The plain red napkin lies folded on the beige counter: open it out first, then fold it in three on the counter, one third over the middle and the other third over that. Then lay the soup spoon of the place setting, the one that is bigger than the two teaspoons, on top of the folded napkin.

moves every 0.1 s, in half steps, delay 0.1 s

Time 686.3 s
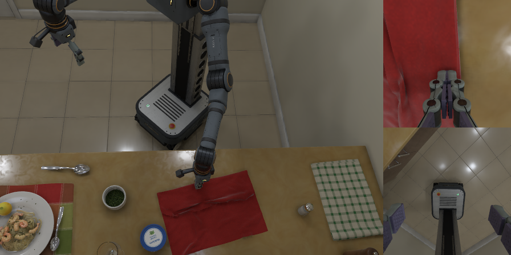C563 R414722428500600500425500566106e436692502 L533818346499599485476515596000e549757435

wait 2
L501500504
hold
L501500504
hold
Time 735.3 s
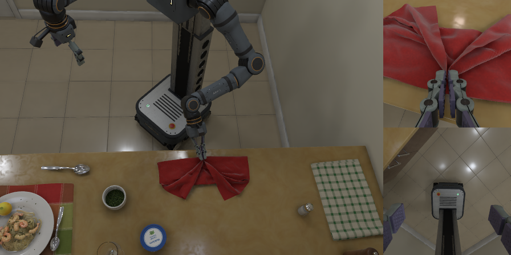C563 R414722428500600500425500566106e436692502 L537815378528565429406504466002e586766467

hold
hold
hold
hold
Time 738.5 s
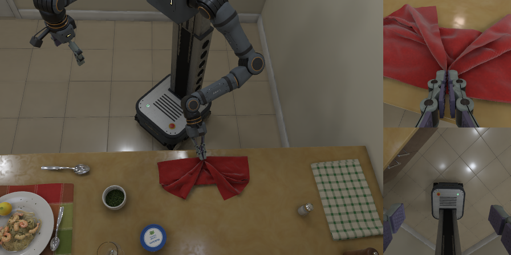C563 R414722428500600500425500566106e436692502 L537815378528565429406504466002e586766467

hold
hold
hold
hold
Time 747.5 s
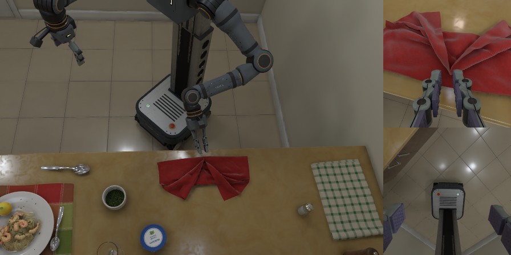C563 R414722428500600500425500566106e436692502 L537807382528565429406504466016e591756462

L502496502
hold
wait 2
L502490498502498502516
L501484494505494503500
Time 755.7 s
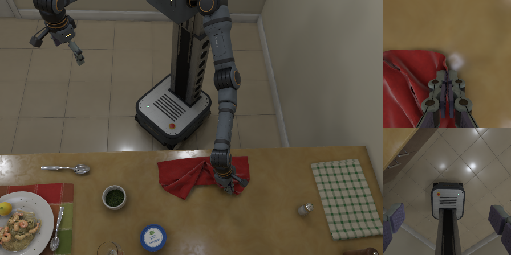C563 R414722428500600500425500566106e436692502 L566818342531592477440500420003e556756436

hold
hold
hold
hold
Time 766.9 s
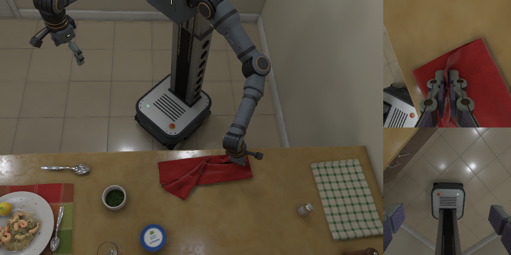C563 R414722428500600500425500566106e436692502 L581815372537593503472514405003e584748447

hold
hold
hold
hold
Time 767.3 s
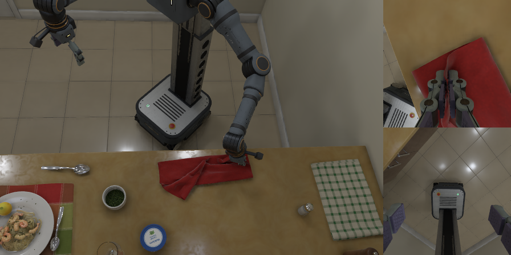C563 R414722428500600500425500566106e436692502 L581815372537593503472514405002e584748447

hold
hold
hold
hold
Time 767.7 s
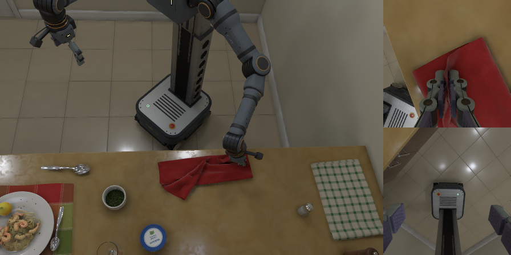C563 R414722428500600500425500566106e436692502 L581815372537593503472514405003e584748447

hold
hold
hold
hold
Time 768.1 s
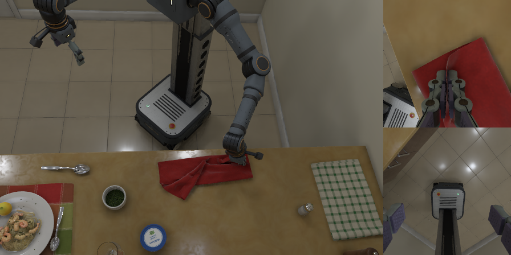C563 R414722428500600500425500566106e436692502 L581815372537593503472514405003e584748447

hold
hold
hold
hold
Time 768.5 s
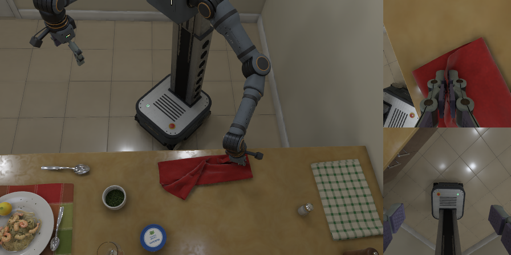C563 R414722428500600500425500566106e436692502 L581815372537593503472514405002e584748447

hold
hold
hold
hold
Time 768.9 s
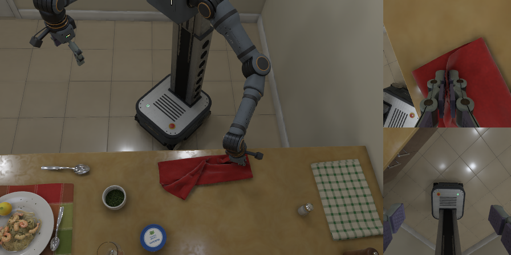C563 R414722428500600500425500566106e436692502 L581815372537593503472514405002e584748447

hold
hold
hold
hold
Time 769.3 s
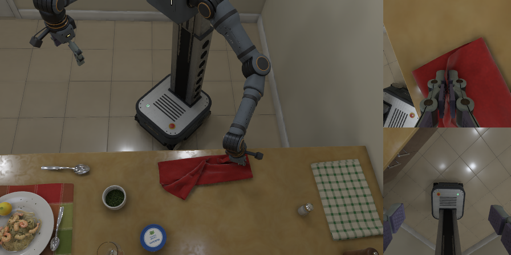C563 R414722428500600500425500566106e436692502 L581815372537593503472514405003e584748447

hold
hold
hold
hold
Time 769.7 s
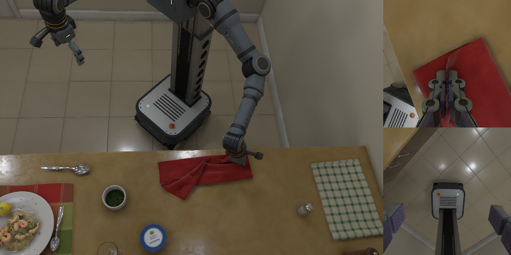C563 R414722428500600500425500566106e436692502 L581815372537593503472514405003e584748447

hold
hold
hold
hold
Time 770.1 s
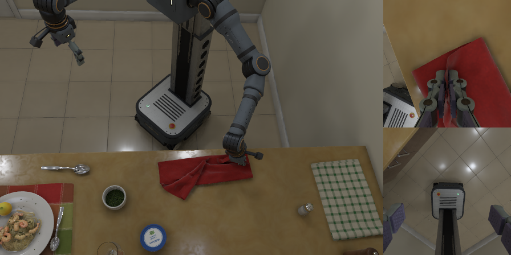C563 R414722428500600500425500566106e436692502 L581815372537593503472514405004e584748447

hold
hold
hold
hold
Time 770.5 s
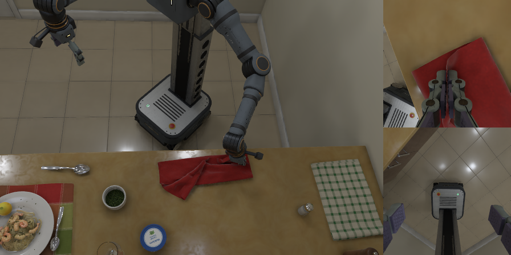C563 R414722428500600500425500566106e436692502 L581815372537593503472514405003e584748447

hold
hold
hold
hold
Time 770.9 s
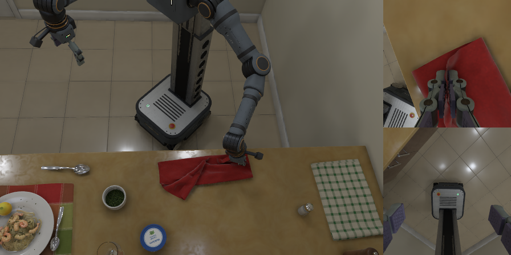C563 R414722428500600500425500566106e436692502 L581815372537593503472514405003e584748447

hold
hold
hold
hold
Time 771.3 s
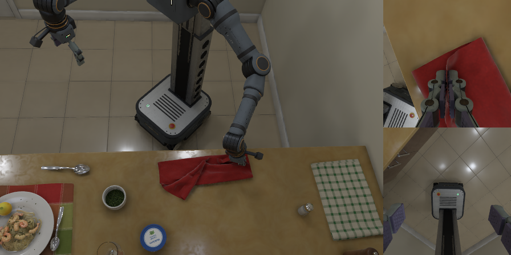C563 R414722428500600500425500566106e436692502 L581815372537593503472514405002e584748447

hold
hold
hold
hold
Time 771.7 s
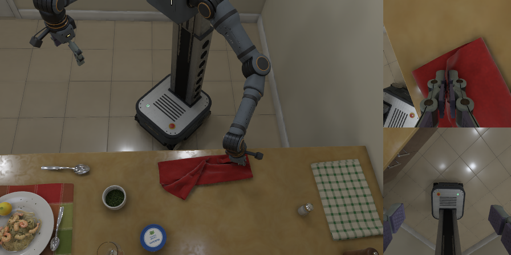C563 R414722428500600500425500566106e436692502 L581815372537593503472514405002e584748447

hold
hold
hold
hold
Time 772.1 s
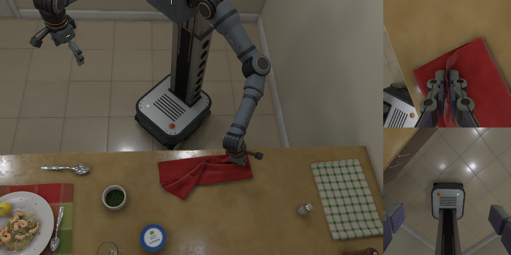C563 R414722428500600500425500566106e436692502 L581815372537593503472514405003e584748447

hold
hold
hold
hold
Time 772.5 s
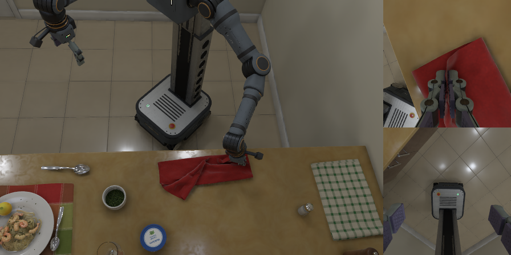C563 R414722428500600500425500566106e436692502 L581815372537593503472514405002e584748447

hold
hold
hold
hold
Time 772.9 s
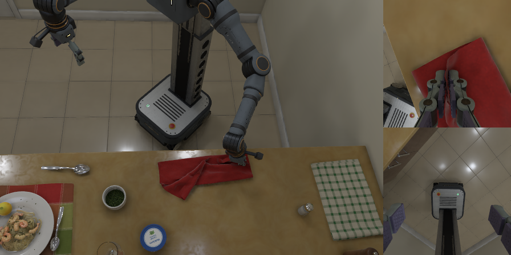C563 R414722428500600500425500566106e436692502 L581815372537593503472514405003e584748447

hold
hold
hold
hold
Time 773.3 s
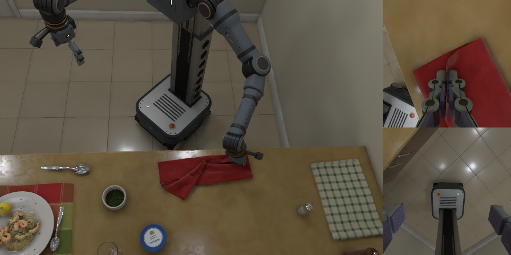C563 R414722428500600500425500566106e436692502 L581815372537593503472514405003e584748447

hold
hold
hold
hold
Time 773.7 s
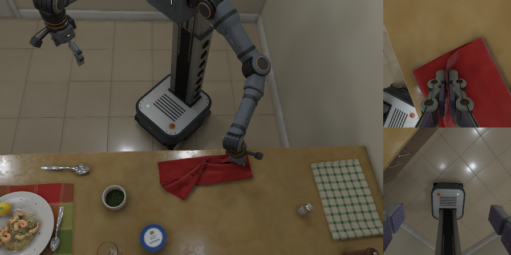C563 R414722428500600500425500566106e436692502 L581815372537593503472514405002e584748447

hold
hold
hold
hold
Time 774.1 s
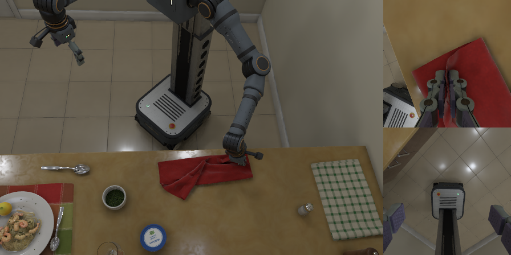C563 R414722428500600500425500566106e436692502 L581815372537593503472514405003e584748447

hold
hold
hold
hold
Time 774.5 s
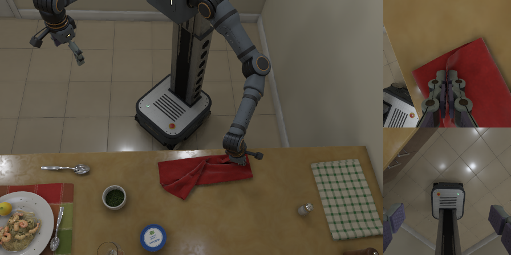C563 R414722428500600500425500566106e436692502 L581815372537593503472514405003e584748447

hold
hold
hold
hold
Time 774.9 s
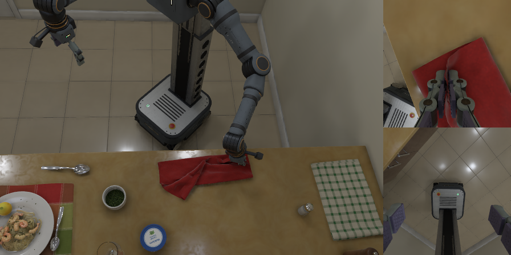C563 R414722428500600500425500566106e436692502 L581815372537593503472514405004e584748447

hold
hold
hold
hold
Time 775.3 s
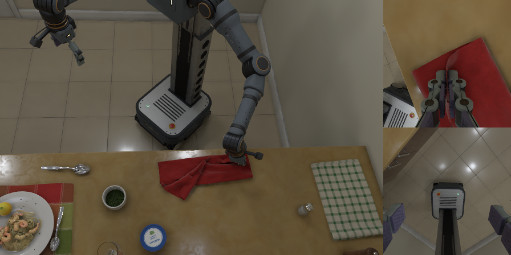C563 R414722428500600500425500566106e436692502 L581815372537593503472514405002e584748447

hold
hold
hold
hold
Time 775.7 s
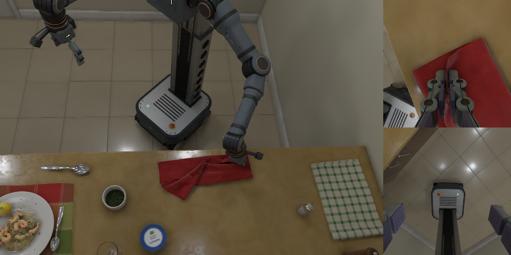C563 R414722428500600500425500566106e436692502 L581815372537593503472514405002e584748447

hold
hold
hold
hold
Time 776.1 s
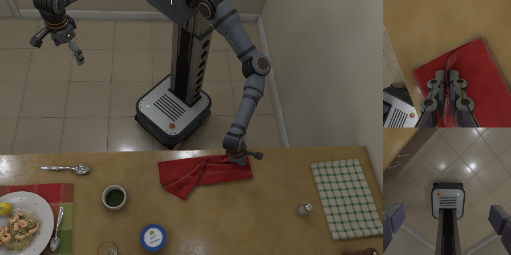C563 R414722428500600500425500566106e436692502 L581815372537593503472514405002e584748447

hold
hold
hold
hold
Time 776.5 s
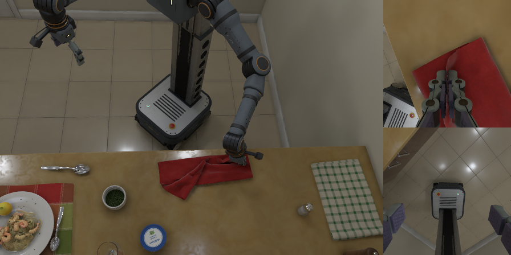C563 R414722428500600500425500566106e436692502 L581815372537593503472514405003e584748447

hold
hold
hold
hold
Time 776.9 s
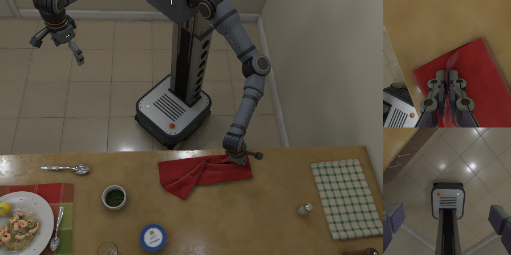C563 R414722428500600500425500566106e436692502 L581815372537593503472514405002e584748447

hold
hold
hold
hold
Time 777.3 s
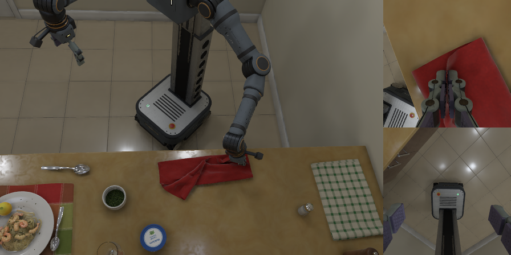C563 R414722428500600500425500566106e436692502 L581815372537593503472514405002e584748447

hold
hold
hold
hold
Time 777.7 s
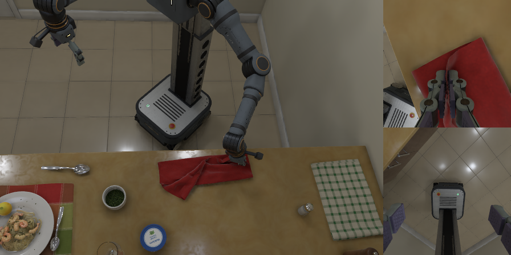C563 R414722428500600500425500566106e436692502 L581815372537593503472514405002e584748447

hold
hold
hold
hold
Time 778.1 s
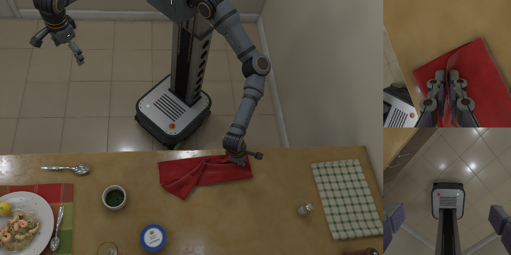C563 R414722428500600500425500566106e436692502 L581815372537593503472514405003e584748447

hold
hold
hold
hold
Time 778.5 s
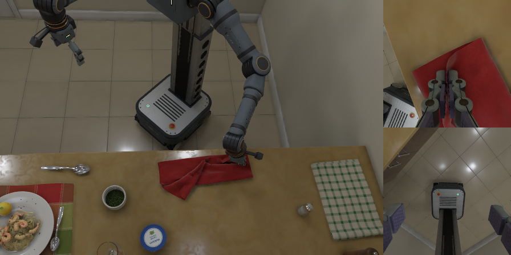C563 R414722428500600500425500566106e436692502 L581815372537593503472514405002e584748447

hold
hold
hold
hold
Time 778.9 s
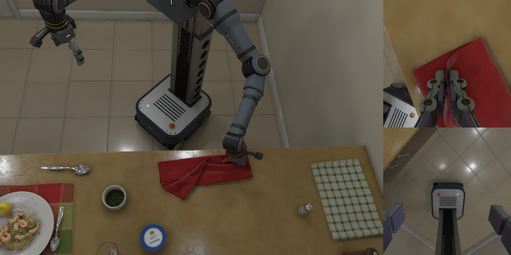C563 R414722428500600500425500566106e436692502 L581815372537593503472514405003e584748447

hold
hold
hold
hold
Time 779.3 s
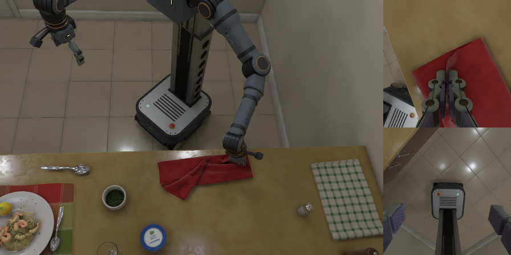C563 R414722428500600500425500566106e436692502 L581815372537593503472514405002e584748447

hold
hold
L504498511500500500517
L507500517
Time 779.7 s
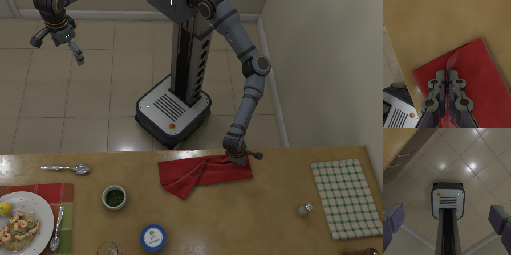C563 R414722428500600500425500566106e436692502 L581815372537593503472514405002e584748447

L508500519
hold
hold
hold
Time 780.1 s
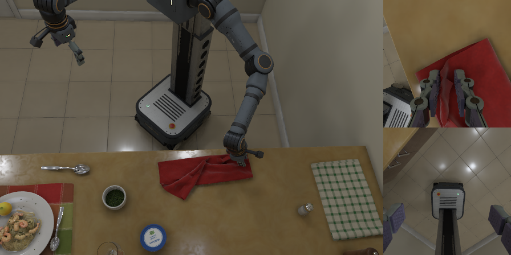C563 R414722428500600500425500566106e436692502 L582816374537593503472514405021e586746448

hold
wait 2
L502496510502498500500
L505494513506498499500
L506494521511498496500
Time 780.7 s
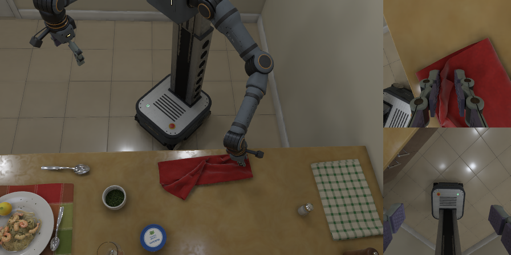C563 R414722428500600500425500566106e436692502 L582816374537593504473515405021e586745448

L510494529517496495500
L513492536523496493500
L514490540526494495500
L513482534522496496500
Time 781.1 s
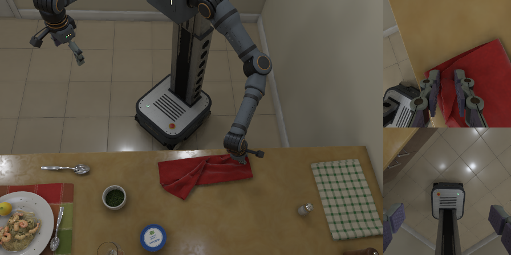C563 R414722428500600500425500566106e436692502 L583815377539591511475522406021e585747448

L509474527
L505464517
L504456511
L502456510500500500500
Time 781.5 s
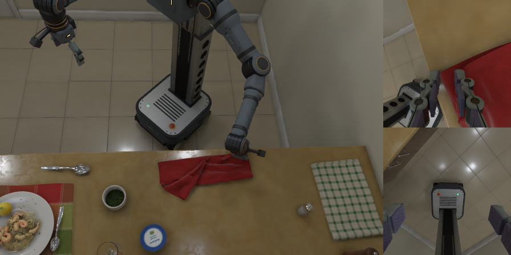C563 R414722428500600500425500566106e436692502 L584812381540589520476531408021e584747447

L499458506498500500500
L493464503494500501500
L486466501492502502500
L479470498492502502500
